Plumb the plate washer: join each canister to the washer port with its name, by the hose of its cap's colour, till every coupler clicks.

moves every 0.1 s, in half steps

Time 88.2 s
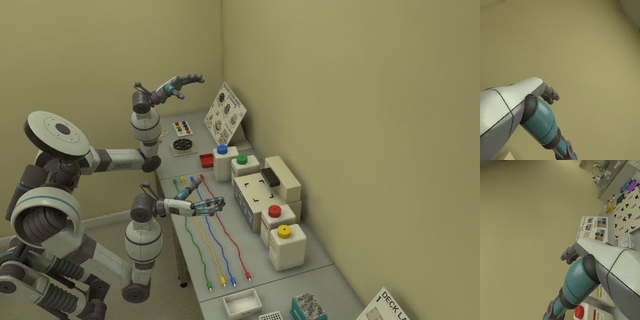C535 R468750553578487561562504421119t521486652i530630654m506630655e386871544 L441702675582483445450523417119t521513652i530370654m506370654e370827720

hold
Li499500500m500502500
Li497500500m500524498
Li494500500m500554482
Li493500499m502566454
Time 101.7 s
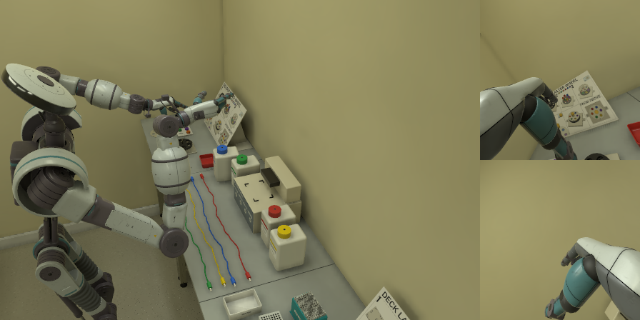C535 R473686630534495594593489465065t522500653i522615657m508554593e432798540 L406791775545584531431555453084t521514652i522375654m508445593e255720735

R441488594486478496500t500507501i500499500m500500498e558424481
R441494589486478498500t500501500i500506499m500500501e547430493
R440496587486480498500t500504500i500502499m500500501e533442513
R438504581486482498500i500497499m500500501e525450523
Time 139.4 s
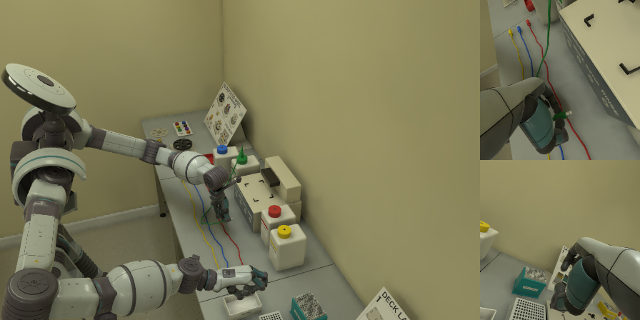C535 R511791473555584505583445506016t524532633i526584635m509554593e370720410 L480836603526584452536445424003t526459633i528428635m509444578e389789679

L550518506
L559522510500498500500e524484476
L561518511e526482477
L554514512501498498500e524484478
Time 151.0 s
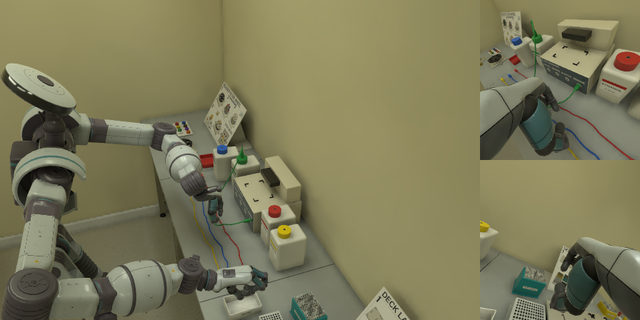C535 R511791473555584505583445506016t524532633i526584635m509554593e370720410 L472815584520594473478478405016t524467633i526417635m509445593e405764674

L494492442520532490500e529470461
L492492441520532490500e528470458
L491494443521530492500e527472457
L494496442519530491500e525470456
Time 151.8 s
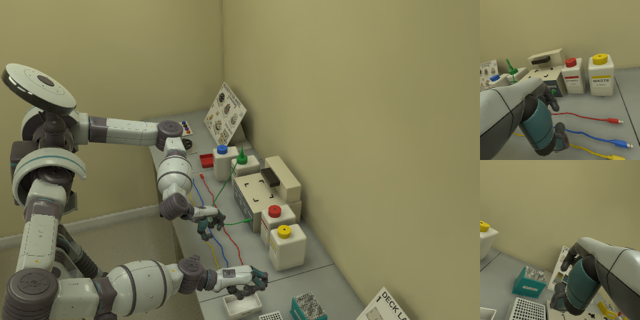C535 R511791473555584505583445506016t524532633i526584635m509554593e370720410 L469815561526596492436511424016t524467633i526417635m509445593e416753656

L497526439520532490500e504528453
L499538440520532490500e492558455
L502556439519530491500e484582455
L503572442518528491500e472598456
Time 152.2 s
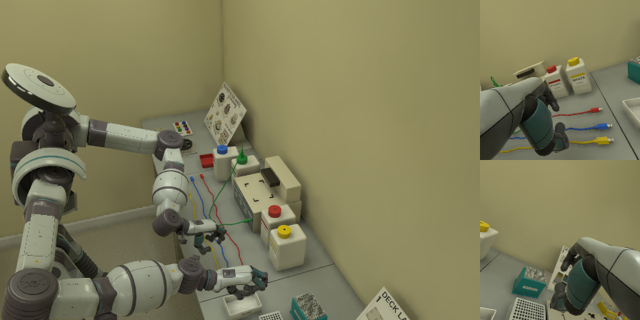C535 R511791473555584505583445506016t524532633i526584635m509554593e370720410 L469822548531595500422525443016t524467633i526417635m509445593e415762645

L506588450515522492500e460614464
L510588460511518492500e450614470
L507576475504512495500e452596480
L506554487502506496500e461568489
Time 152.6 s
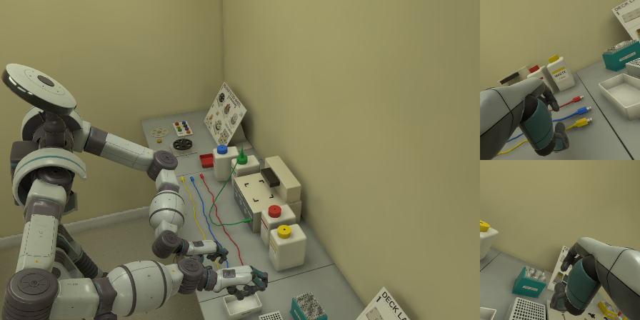C535 R511791473555584505583445506016t524532633i526584635m509554593e370720410 L471839539534594504416533456016t524467633i526417635m509445593e407784638

L504526497e478536496
L500512500e491516500
Le496504503
hold
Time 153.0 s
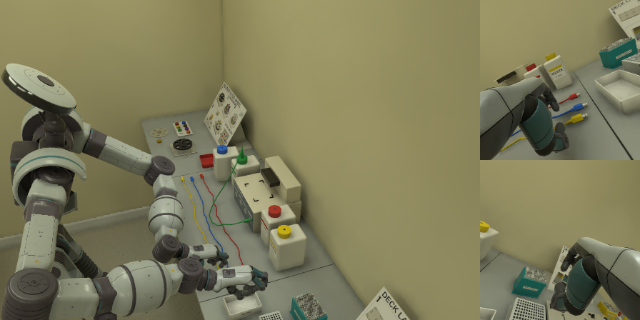C535 R511791473555584505583445506016t524532633i526584635m509554593e370720410 L471842539535593504416533457016t524467633i526417635m509445593e404789637

hold
hold
hold
hold
L506504496498502508500e489516499
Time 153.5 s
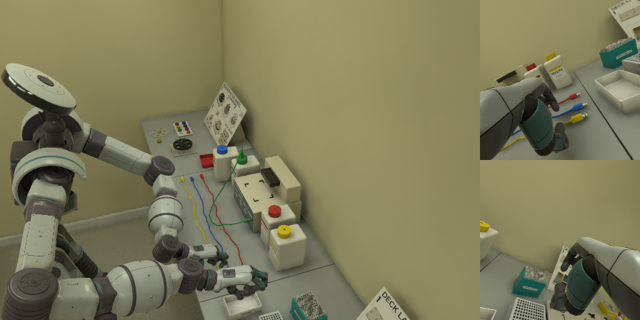C535 R511791473555584505583445506016t524532633i526584635m509554593e370720410 L471842539535593504416533457016t524467633i526417635m509445593e404789637

L511510492495506515500e481530498
L517516488492508523500e486524498
L518518484489508528500e495508496
L521516483488508530500
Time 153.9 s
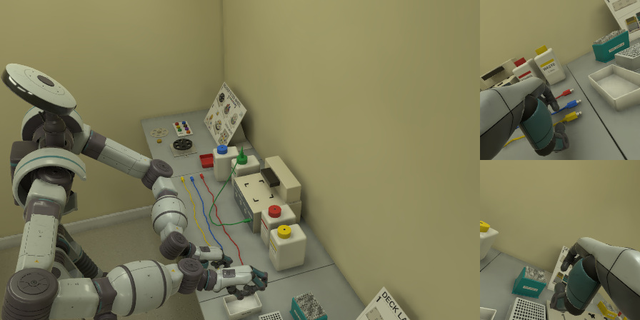C535 R511791473555584505583445506016t524532633i526584635m509554593e370720410 L474845536521598498410518459016t524467633i526417635m509445593e401793636

L519518482487510527500
L508520484490508522500
L495518487493504515500
L487516490
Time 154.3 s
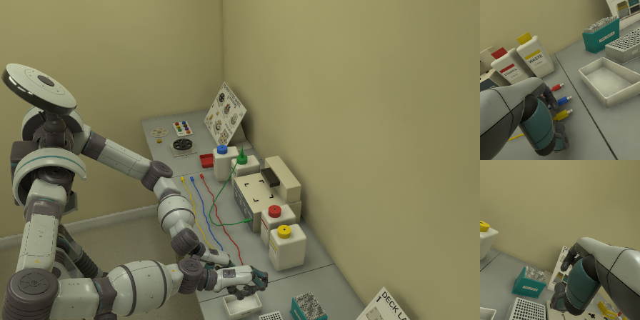C535 R511791473555584505583445506016t524532633i526584635m509554593e370720410 L475849533504600491407500463016t524467633i526417635m509445593e401793634

L485514493
L485514493
L489514495
hold
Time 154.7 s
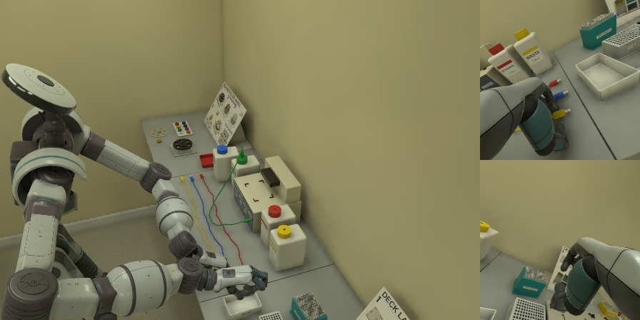C535 R511791473555584505583445506016t524532633i526584635m509554593e370720410 L472852531504599490407500463016t524467633i526417635m509445593e399795634

L498504499
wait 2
Lt500497500i500503500
L500504500t500495500i500505500
hold
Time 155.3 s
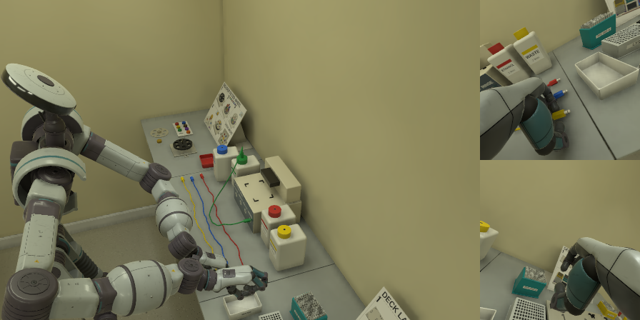C535 R511791473555584505583445506016t524532633i526584635m509554593e370720410 L472853531504599490407500463012t524465633i526419635m509445593e399796634

L500504500i500504500
L500506500i500504501
Li500504501
Lt500498501i500504501
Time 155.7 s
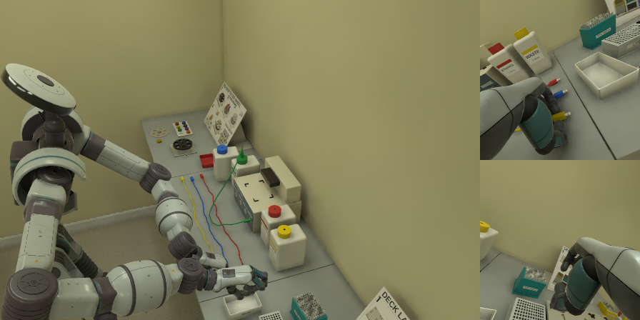C535 R511791473555584505583445506016t524532633i526584635m509554593e370720410 L472853531504599490407500463007t524462633i526424635m509445593e399796634

Lt500497501i500504501
Lt500501500i500500501
Lt501494498i501506497m500500498
L500506500t502487494i503512493m500501496
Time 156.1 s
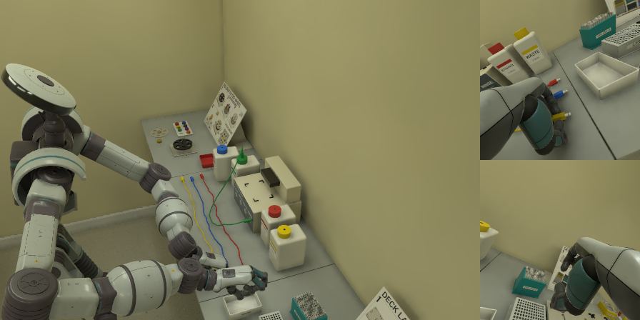C535 R511791473555584505583445506016t524532633i526584635m509554593e370720410 L472853531504599490407500463004t524460632i527427635m509445592e399796634

Lt503481491i504517490
Lt502483492i503516491m500500496
L500504500t502482492i499517491m500500496
Lt504483493m500500496
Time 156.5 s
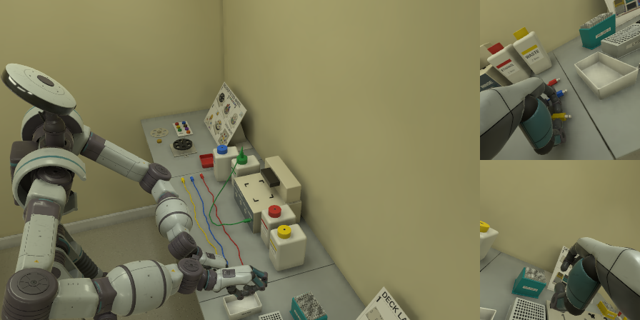C535 R511791473555584505583445506016t524532633i526584635m509554593e370720410 L472853531504599490407500464000t522458631i531428634m509446587e399796633

Lm500500496
Lm500500496
hold
Lt506483492m500500496
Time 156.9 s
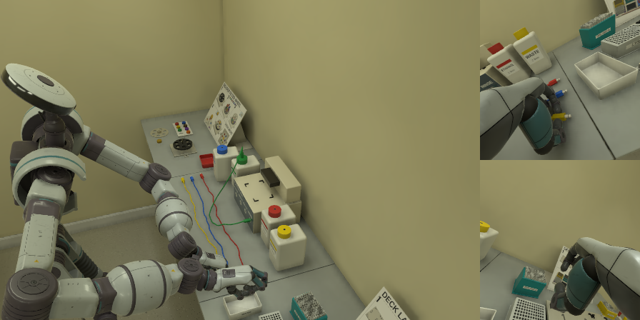C535 R511791473555584505583445506016t524532633i526584635m509554593e370720410 L472853531504599490407500464001t522458632i530428634m509446582e399796634

L501496503503502499500
L500476500505504498500
L501452498513508495500t506482492m500498499
L499434497522514490500e532454493
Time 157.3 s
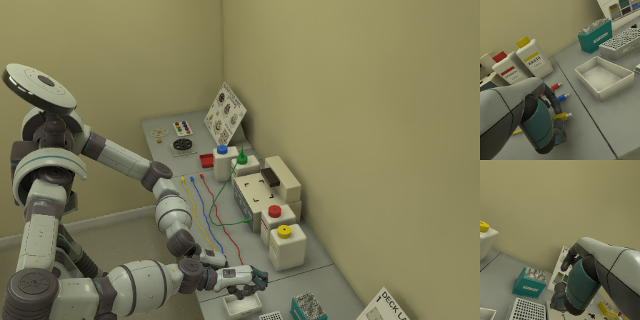C535 R511791473555584505583445506016t524532633i526584635m509554593e370720410 L472846531506600496405505468000t525458632i530429635m509445579e401794634

L497430496529518489500e537442491
L495432496532520488500e536440488
L495432496532520488500
L495434497532520488500e522464486
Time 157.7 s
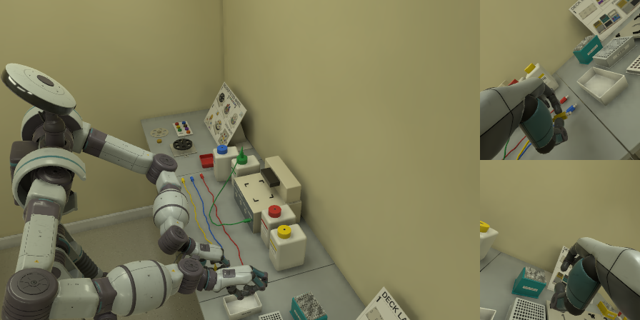C535 R511791473555584505583445506016t524532633i526584635m509554593e370720410 L471832532517597516403519485001t525457632i530429635m509444579e408782632

L496434498532520488500e516476485
L495436497532520488500e509486486
L497434496532520488500e509482486
L498438499532520488500e507486490
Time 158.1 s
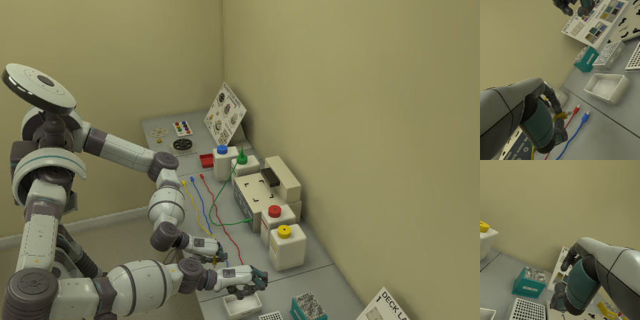C535 R511791473555584505583445506016t524532633i526584635m509554593e370720410 L471818532529590534404529505001t526457633i530429635m509444579e411778629

L502440501532520488500e503496493
L507442503532520488500e502498496
L513444506533520487500e504490500
L518448508533520487500e506484505
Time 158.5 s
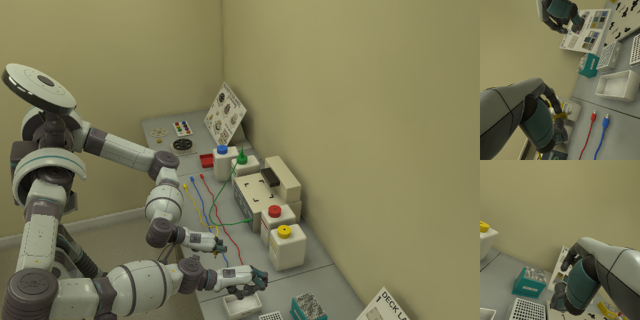C535 R511791473555584505583445506016t524532633i526584635m509554593e369720410 L474805533543577548410534526001t526457633i530429635m509444579e411776629

L524452511532520488500e506486511
L532454513530520488500e506488516
L542458515531520486500e503488521
L549466518533520487500e502492525
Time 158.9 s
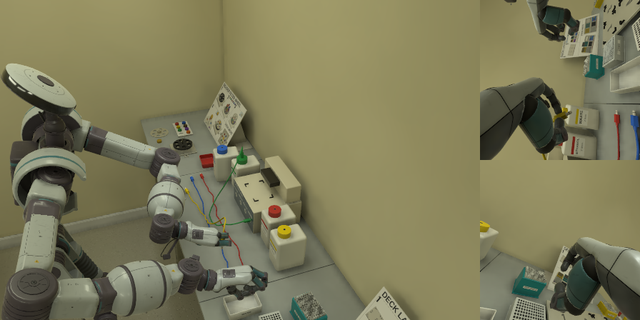C535 R511791473555584505583445506016t524532633i526584635m509554593e370720410 L482795536556560557418534546001t526457633i530429635m509444579e413773632

L558468523533522487500e507478532
L567476527530522488500e505484537
L580480533528520487500e504484539
L590488535527520489500e504480539
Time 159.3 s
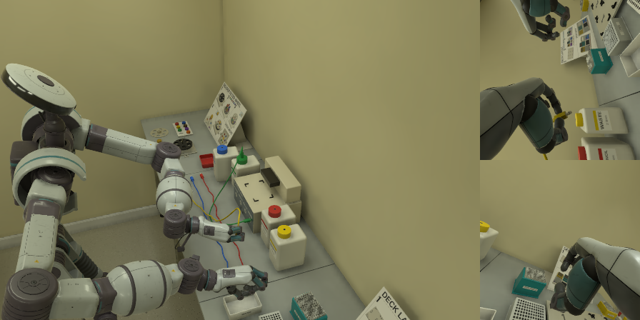C535 R511791473555584505583445506016t524532633i526584635m509554593e370720410 L497789542569542559429528564001t526457633i530429635m509444579e414770638

L599492539530520488500e497490539
L605492540530522488500e499486535
L604500542529522489500e502480534
L606498543527520489500e499490530
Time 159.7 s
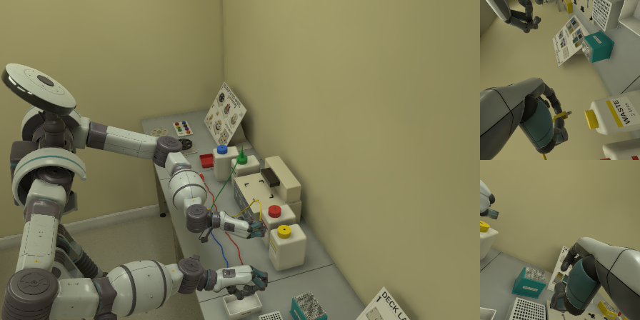C535 R511791473555584505583445506016t524532633i526584635m509554593e370720410 L519787550580522556441518578001t526457633i530429635m509444579e414766644

L602502545525520489500e498494523
L597508547519518491500e501486521
L581504544514514493500e506476516
L557508533511508496500
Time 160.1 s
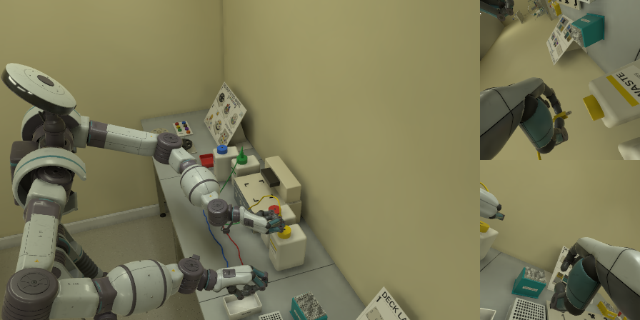C535 R511791473555584504583445506016t524532633i526584635m509554593e370720410 L538788559586510550449510586001t526457633i530429635m509444579e414763647

L535506521505506498500
L516502508
hold
hold
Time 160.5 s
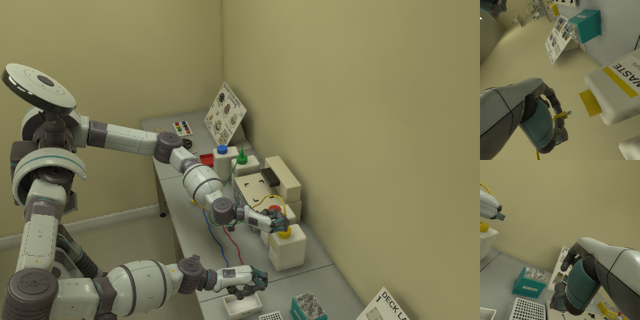C535 R511791473555584505583445506016t524532633i526584635m509554593e370720410 L541788560587509548451509587001t526457633i530429635m509444579e415763648

L498500499
hold
hold
hold
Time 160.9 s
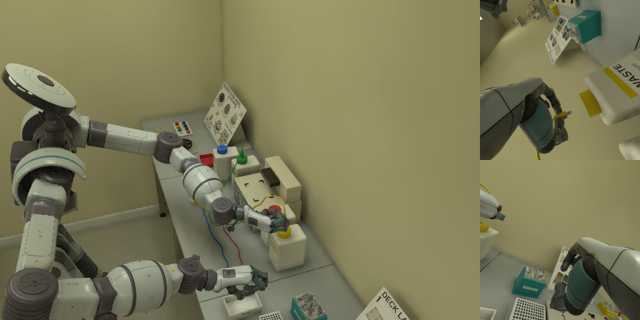C535 R511791473555584505583445506016t524532633i526584635m509554593e370720410 L541788560587509548451509587001t526457633i530429635m509444579e415763648

hold
L504516497505500503500
L505530494508500506500e497518483
L503538493506500505500e491538482
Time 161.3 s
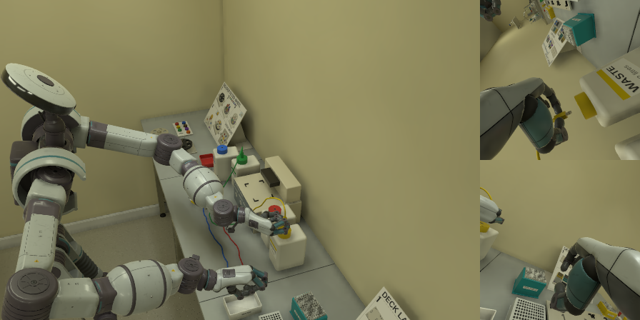C535 R511791473555584505583445506016t524532633i526584635m509554593e370720410 L541792559587509549451505587001t526457633i530429635m509444579e414764646

L502536496504500502500
L500526500
L502514501t504483491
L500512500
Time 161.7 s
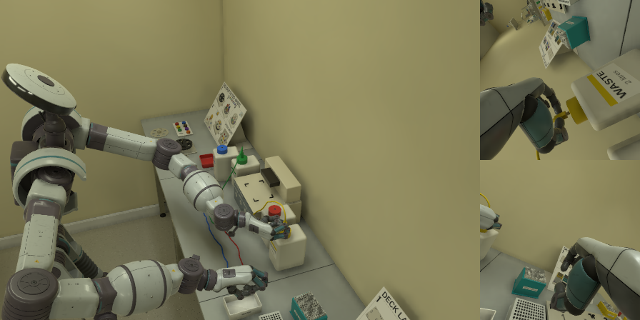C535 R511791473555584505583445506016t524532633i526584635m509554593e369720410 L542797559587509549451504587001t526458633i530429635m509444579e413769644

L500512500
hold
hold
hold
hold
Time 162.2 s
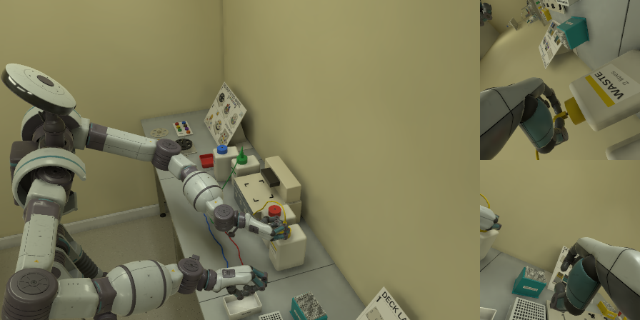C535 R511791473555584505583445506016t524532633i526584635m509554593e370720410 L542797559587509549451504587001t526458633i530429635m509444579e413770644

L498508499
L498510499
L500512500
L500508500
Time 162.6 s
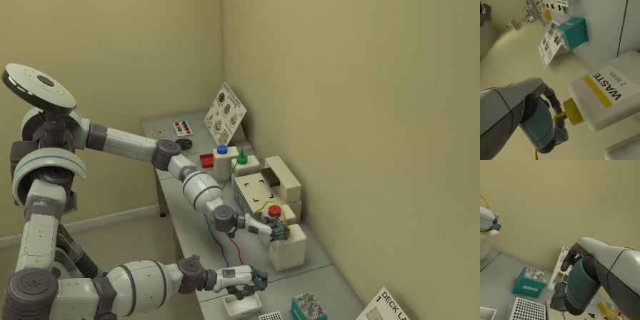C535 R511791473555584505583445506016t524532633i526584635m509554593e370720410 L542798559587509549451504587001t526458633i530429635m509444579e412770644

hold
hold
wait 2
Lt502491496i500509495
L500504500t501500500i500501500
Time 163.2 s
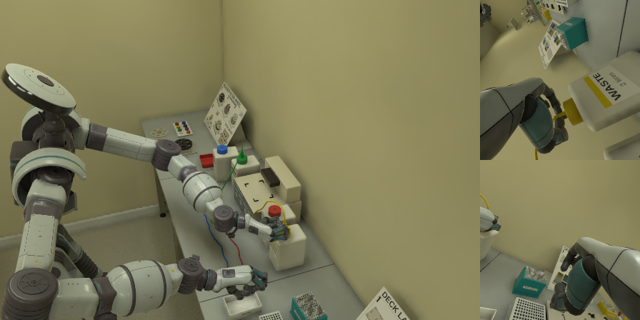C535 R511791473555584505583445506016t524532633i526584635m509554593e370720410 L541798559587509549451504587001t526458633i529429635m509444579e412770644

Lt500501500i500499500
L502502501
L504490502t500501500i500499500
L504474502t500501500i500498500
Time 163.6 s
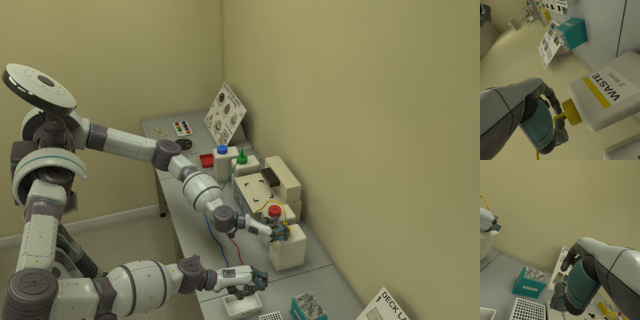C535 R511791473555584505583445506016t524532633i526584635m509554593e370720410 L542798559587509549451504587003t526459633i529428635m509444579e413770644

L503466504498500499500t500505500i500494500m500500501
L501468503t499506500i498493500m500501506
L501482503t499504500i498496500m500502509
Lt499500500i498499500m500502509
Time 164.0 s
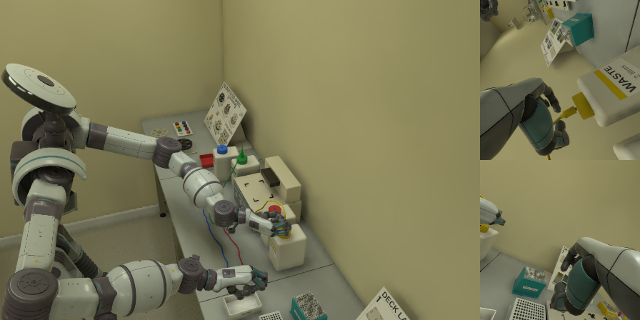C535 R511791473555584505583445506016t524532633i526584635m509554593e369720410 L542792560587509549451505587011t526464633i528421635m509445585e413768646

Lt499498500m500500507
Li499500500m500500505
Li499502500
Lt499496500i500505500
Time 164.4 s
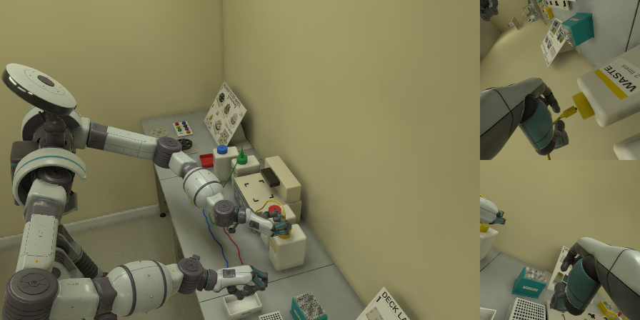C535 R511791473555584505583445506016t524532633i526584635m509554593e370720410 L542792560587509549451505587009t525463633i526422635m509446592e413768646

L500504500498500499500
Lt500496500i501505500
L500506500t500497500i500505500
L500504500i500505500
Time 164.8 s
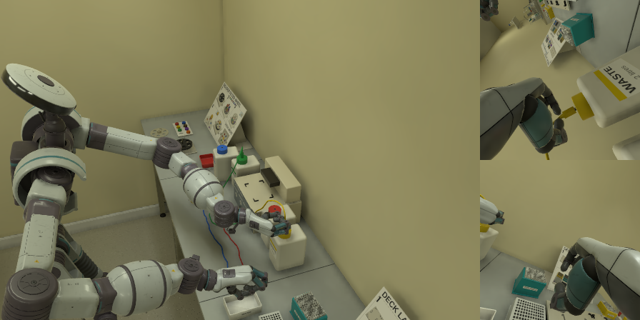C535 R511791473555584505583445506016t524532633i526584635m509554593e370720410 L542793560587509549451506587001t524458633i527428635m509446592e413768646

Lt500497500i501505500
L500502500t500496500i501505500
Lt500496500i500504500
Lt500499500i499500500
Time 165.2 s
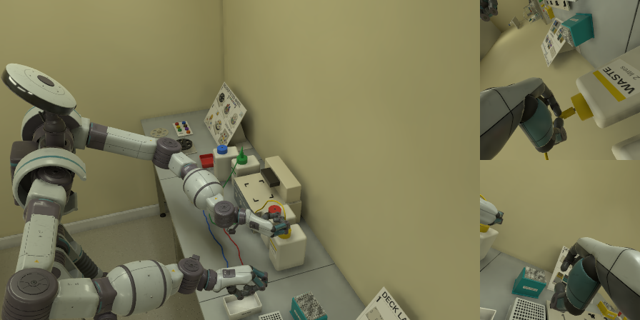C535 R511791473555584505583445506016t524532633i526584635m509554593e370720410 L542793560587509548451506587000t524456634i528433636m509446593e413769646

Lt501493497i501508496m500500499
L500502500t502485492i503515491m500500496
L498504499t503480488i504520487
L496508498t503481489i504518488m500500496
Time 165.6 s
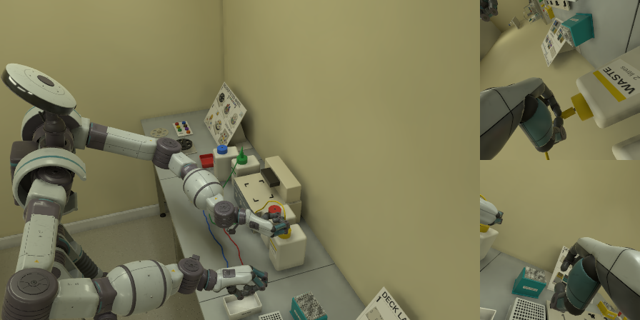C535 R511791473555584505583445506016t524532633i526584635m509554593e370720410 L542793560587509549451506587000t524454633i528435635m509446589e413769645

L496512498t503484491i503516490m500500496
L498516499t502486493i502513492m500500496e501500498
L502520501t502489495i502511494m500500496
L504524502t502492496i501508495m500499497
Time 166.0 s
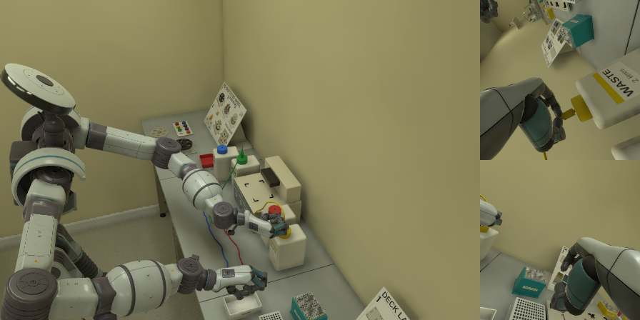C535 R511791473555584505583445506016t524532633i526584635m509554593e370720410 L541794559587509548451506587000t522454634i528435635m509446584e413768645

L502524501m500499499
L501524503t503492496i502508496m500500501
Lt503494497i501506497m500500502
Lt503495498i501506498m500500502
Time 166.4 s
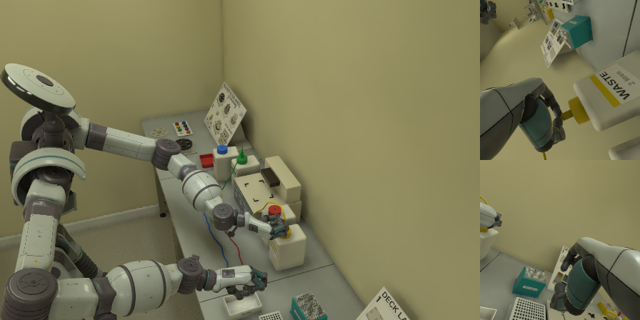C535 R511791473555584505583445506016t524532633i526584635m509554593e370720410 L541795559587509548451506587000t522455634i528434636m509445584e413770644

Lt502496498i501505498m500500503
Lt502495497i501506497
hold
Lt502494497i502507496
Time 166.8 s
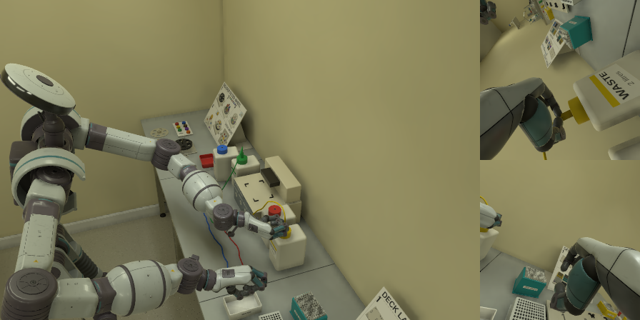C535 R511791473555584505583445506016t524532633i526584635m509554593e370720410 L541796559587509548451506587000t523454634i527433637m509445587e413770645

hold
Lt502493496i502508495
L503510504
L504504502t501492496i501510495m500500499
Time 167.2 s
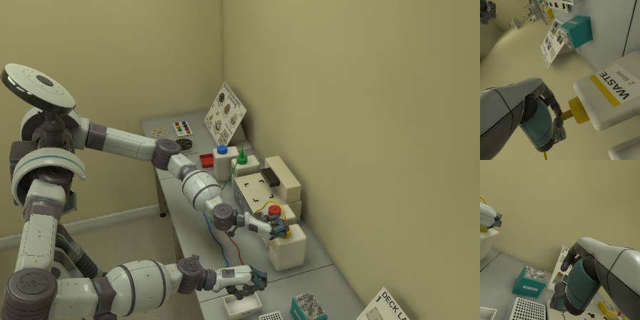C535 R511791473555584505583445506016t524532633i526584635m509554593e370720410 L541795559587509548451506587000t523454634i528433637m509445587e413770645

L504500502
L504496502t502491495i502510494
hold
Lt502489495i502511494m500500499
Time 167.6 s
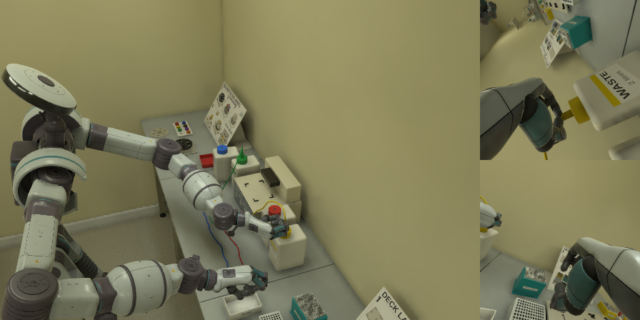C535 R511791473555584505583445506016t524532633i526584635m509554593e369720410 L541795559587509548451505587000t524455634i528434636m509445586e413769645

hold
Lt501488494i502512493m500500498
hold
Lt501493496i501505495m500500501
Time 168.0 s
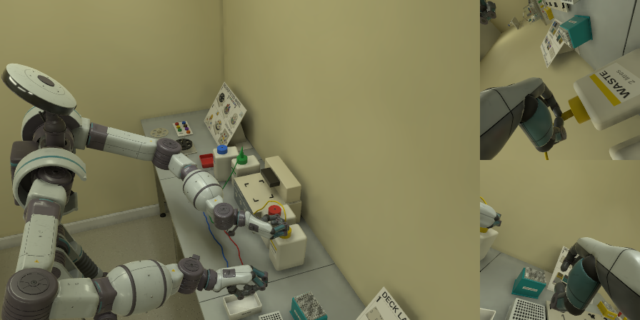C535 R511791473555583505583445506016t524532633i526584635m509554593e369720410 L542795559587509549451505587000t524455634i528434636m509445584e413769645

L501502498t500504498i499492498m500501504
Lt500512501i498483499m500502505
Lt500514502i498482500m500501505
L498506499t500509502i499489501m500499505
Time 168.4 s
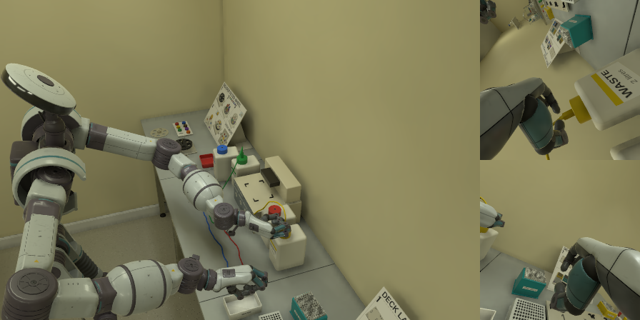C535 R511791473555584505583445506016t524532633i526584635m509554593e369720410 L542795559587509549451505587011t524464634i526420635m509447589e413769645

L496504498t500503499
L485500493
R498500504 L472496485
R492502518 L453486474e499500506
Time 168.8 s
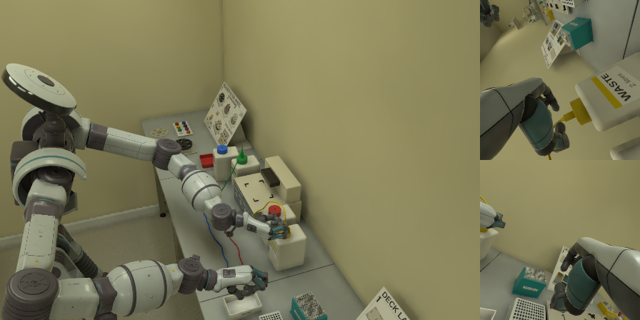C535 R511791473555584505583445506016t524532633i526584635m509554593e370720410 L539795557587509548451506587016t524467633i526416635m509446593e412770645

R482502538499496502500 L435476463e498498508
R470504565499492502500 L419468456e498500508
R463504584499490502500 L408466457498498499500e497506507
R457506597498490504500 L400468482494496499500e490514522
